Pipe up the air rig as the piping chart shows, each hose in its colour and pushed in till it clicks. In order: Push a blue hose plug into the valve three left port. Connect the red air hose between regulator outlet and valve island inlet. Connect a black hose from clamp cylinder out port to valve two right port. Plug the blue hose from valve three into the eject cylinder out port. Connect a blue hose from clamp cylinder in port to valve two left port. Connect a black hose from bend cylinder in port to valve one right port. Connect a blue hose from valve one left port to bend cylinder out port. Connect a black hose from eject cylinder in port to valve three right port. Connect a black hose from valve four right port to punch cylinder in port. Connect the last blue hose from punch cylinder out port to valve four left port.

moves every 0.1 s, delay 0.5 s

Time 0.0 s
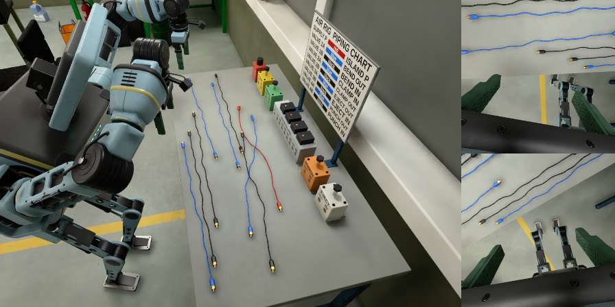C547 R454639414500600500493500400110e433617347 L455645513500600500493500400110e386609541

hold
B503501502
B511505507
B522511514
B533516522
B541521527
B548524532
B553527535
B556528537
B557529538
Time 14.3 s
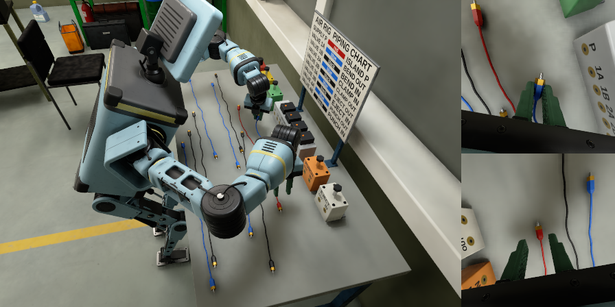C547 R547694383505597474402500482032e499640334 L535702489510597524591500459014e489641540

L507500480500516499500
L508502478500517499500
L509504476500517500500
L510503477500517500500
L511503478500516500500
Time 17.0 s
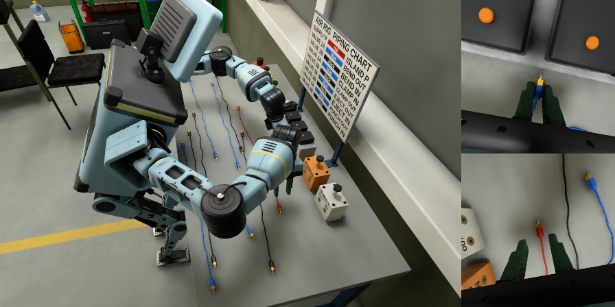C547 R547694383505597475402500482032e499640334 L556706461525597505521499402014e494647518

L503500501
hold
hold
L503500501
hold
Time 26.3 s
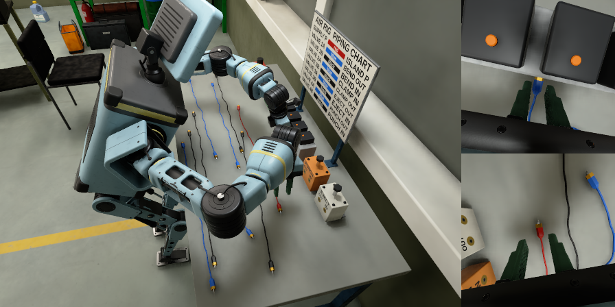C547 R547694383505597475402500482032e499640334 L558700461525597505522500402022e494644517

L488496507500493500503
L482494512500490500500
L478493516500487500500e496488520
L476493520500485500500
L474495524501483500503
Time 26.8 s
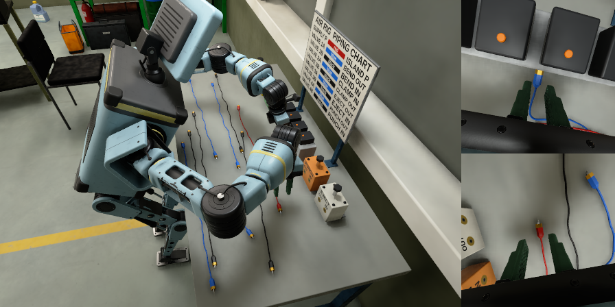C547 R547694383505597475402500482032e499640334 L556697461525597506523500403027e494643518

L474497525500482501500
L476498525500482501500
L478500525500483500500
L479501525500483500500e491494522
L479501526500483501500e491494521
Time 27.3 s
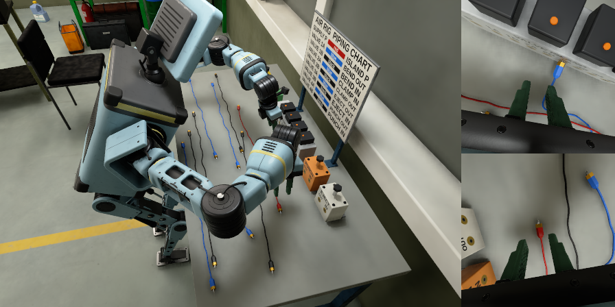C547 R547694383505597475402500482032e499640334 L546694469524597511544500410025e491638530

L479501527500482501504e491497521
L480502527500482501500e490498521
L480504527500483501500
L482502527501483500500
L484502528501483500500
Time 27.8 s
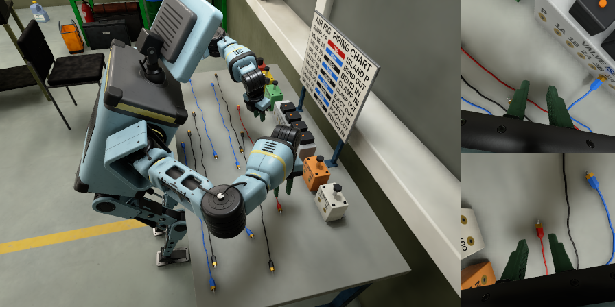C547 R547694383504597475402500482032e499640334 L533693483519597518571499430028e487635543

L485504529500483500500
L486505530500482501500
L487507530500482501500e485501522
L488507529500483500500
L491507526500486500500
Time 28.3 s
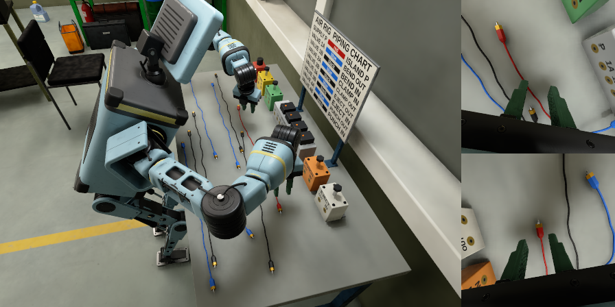C547 R547694383505597475402500482032e499641334 L522694498512596524590500457032e480635555

L493507522500488501500
L496505516500491500500
L497504510500494500500
L498502505
hold
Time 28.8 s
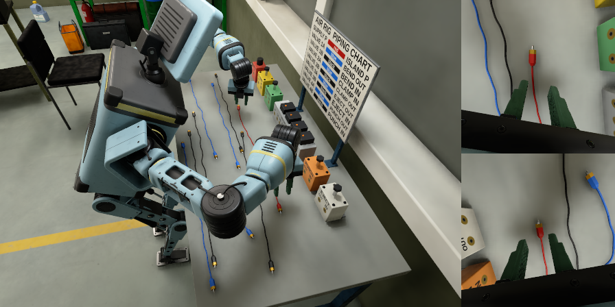C547 R547694383505597475402500482032e499640334 L515697514503597526599500489032e473637567

hold
hold
R500505499500501500500 L501504502
R500511498 L501508504500499500500
R500517497500502500500 L501512505
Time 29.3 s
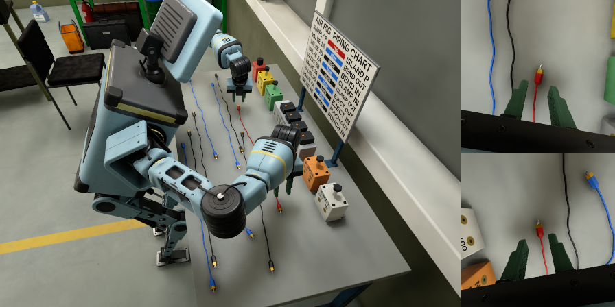C547 R547694383505597475402500482032e499640334 L513700521500597526600500501032e470638570

R500519497 L501514505501499500500
R500521497500502500500 L501516505501499500500
R501521498 L501516504
R501521499500501500500 L501515502e500504501
R500520499e501505500 L501514501
R499517499 L501512500
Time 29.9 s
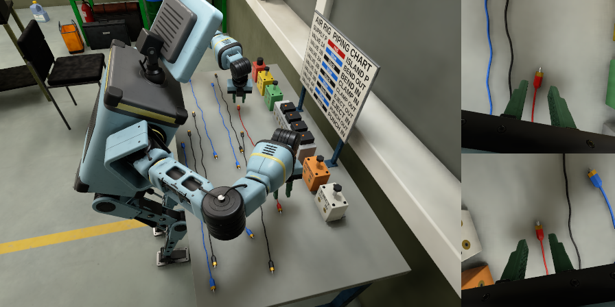C547 R547700382504597474401500484032e499643333 L514704523499597526600500502032e470641571

R500511501 L501508500
L499506500
R500501500
hold
R500500500500500500468 L500500500500500500468
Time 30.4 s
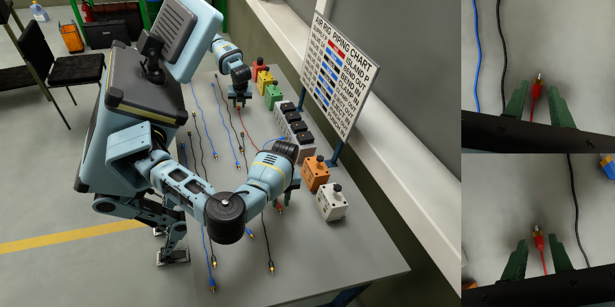C547 R547711381504597474401500486032e500646334 L514712524499596527600500503032e470644571

R500500500
hold
hold
hold
hold
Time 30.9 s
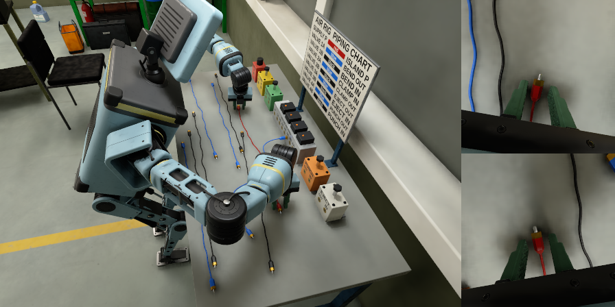C547 R547713381504597474401500486032e500647334 L514714524499596526600500503028e471644571

R501493501500498500500 L501494499500501500500
R501484502500495500500 L501487498500503500500
R501478505500492500500 L501480497500505500500
R501476509500489500500 L502476497500507500500
R500476517500485500500 L503476501500511500500
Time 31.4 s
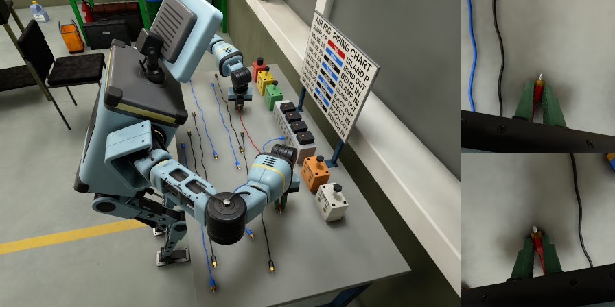C547 R547713381504597474401500486014e500647334 L514714524499596526600500503014e471644571

R499480524500483500500 L503479506500513500500
R500481531500483500500e510487515 L504481511500513500500
R500483535500483500500e513485521 L505484515500513500500
R500485539500482500500 L505486519500514500500
R500487543500482500500 L505486522500514500500
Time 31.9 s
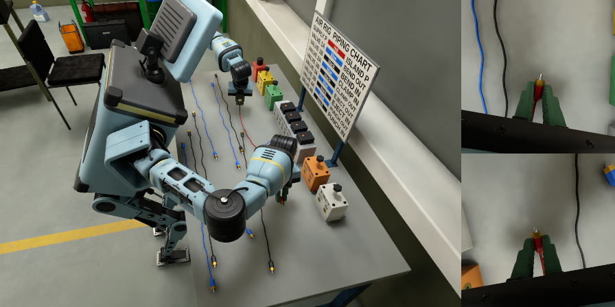C547 R547702385508597476405500468014e501643335 L515703523502596526600500490014e469640571

R499489544500483500500 L504488524500514500500
R498489544500484500500 L504489526500514500500e481497513
R498490544501484500500 L504490527500513500500
R499491545501484500500e512491532 L504490527500513500500
R499493546500485500500e511490535 L504491529500514500500
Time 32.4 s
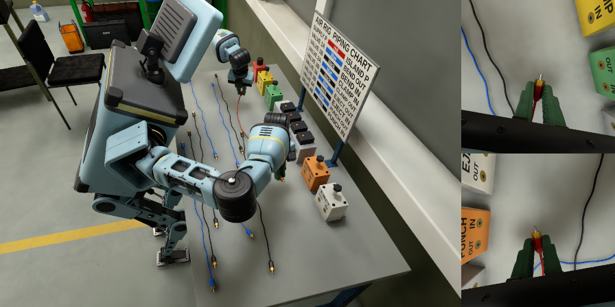C547 R547693405516597479421500438014e508637346 L518694532509597525594500465014e462637577

R499495546500485500500 L504493530500514500500
R498496546500484500500 L503495530500514500500
R498496546501484500500 L503496529501514500500
R498498546501485500500 L503498528501513500500
R497500547500484500500 L503499526500513500500
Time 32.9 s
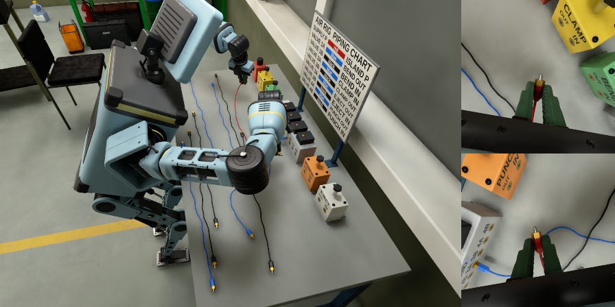C547 R546688430521597485443500418014e515632364 L520689547515597521581500441014e452637584

R497502547500484499500 L503502525500514500500e485503507
R496504547500485499500 L502505524500514500500
R496507546501486500500 L501508525500514500500
R497511546501486500500 L501511526500514500500
R497513545500486500500 L502513526500513499500
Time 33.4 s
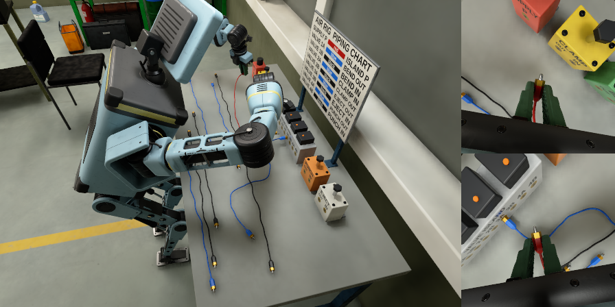C547 R545687459525597493474500404014e519632384 L522687564520597516561500421014e443641589

R496516544500486500500 L502516526500513500500
R496519542501487499500 L502521525501513500500
R498521539501487499500 L503524523501512500500
R503521531500489500500 L507522517500509500500
R509519521500493500500 L511517511500505500500
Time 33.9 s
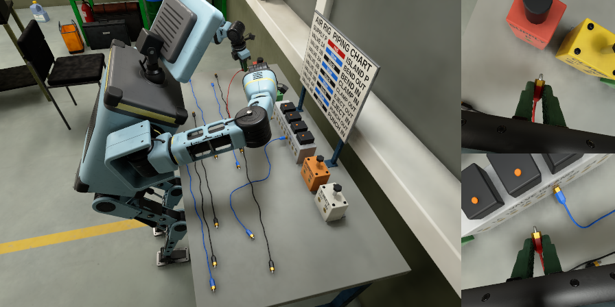C547 R543691482526597499498500400014e519636406 L523692577524597510540500409014e436645592

R512515511501496499500 L511512505
R510510505501497499500 L509507502500501499500e507498498
R506504501 L504503501
R502501501500500500500 L501501500500500500500
R500501500
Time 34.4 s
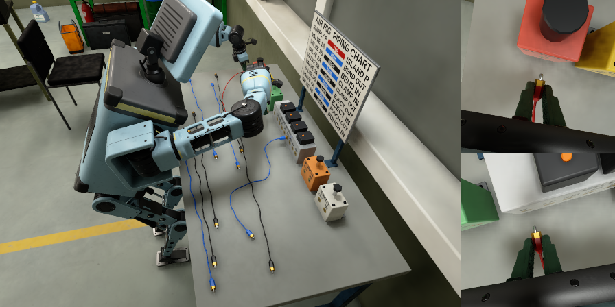C547 R544702500525597504519500402014e516644422 L526703588525597506523500403014e436649593

hold
hold
R501500500 L501499500
R502500500 L502500501
R503501499 L503500501
